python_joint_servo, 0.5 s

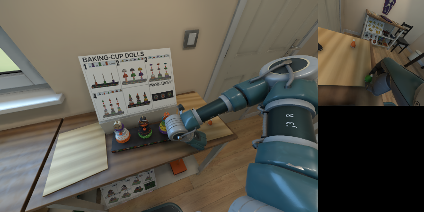R joints 114 47 -136 136 -100 99 22, 352 -257 783, 23 -10 -97, -37 -93 0, 10, tips 15 29 124, 15 64 125, 6 44 68, -10 41 61, -21 40 55. Torso joints 553. Base. Head -14 43. Camera 133 -24 1279, 71 -18 -68, -25 -97 0
arm.servo_j([1.985, 0.815, -2.380, 2.375, -1.752, 1.720, 0.384])
arm.gripper.move(0.010)
arm.move_thumb(0.015, 0.029, 0.124)
arm.move_index(0.015, 0.064, 0.125)
arm.move_middle(0.006, 0.044, 0.068)
arm.move_ring(-0.010, 0.041, 0.061)
arm.move_little(-0.021, 0.040, 0.055)
torso.move(0.553)
base.move(0.000, 0.000, 0.000)
head.move(-0.251, 0.752)

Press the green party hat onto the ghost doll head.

arm.servo_j([2.073, 0.849, -2.338, 2.403, -1.670, 1.774, 0.337])
arm.gripper.move(0.000)
arm.move_thumb(0.015, 0.035, 0.123)
arm.move_index(0.016, 0.058, 0.124)
arm.move_ring(-0.010, 0.041, 0.060)
